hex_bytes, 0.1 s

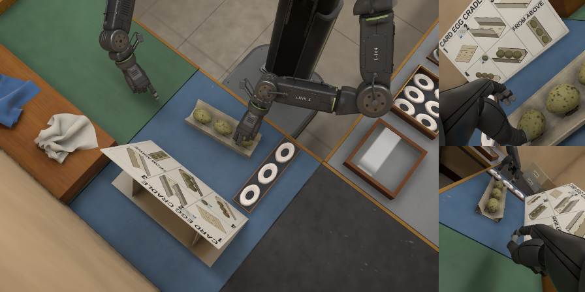R -237 1327 639, 0 100 0, 59 0 -81, 0, tips 27 66 79, 24 92 102, 5 34 54, -8 32 49, -18 31 46. L 84 1336 484, -1 100 -1, 52 2 85, 51, tips 13 -7 105, 20 -71 106, 6 -71 105, -8 -34 56, -18 -33 50. Base. Camera 1419, 1 95 31, 100 -1 0

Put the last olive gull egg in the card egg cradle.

800800800800800800FFF8008008008008008008008008008008008008008008007A18267A685D80081B0E980382C8018007DC8008007D0801800800800800800800800800800
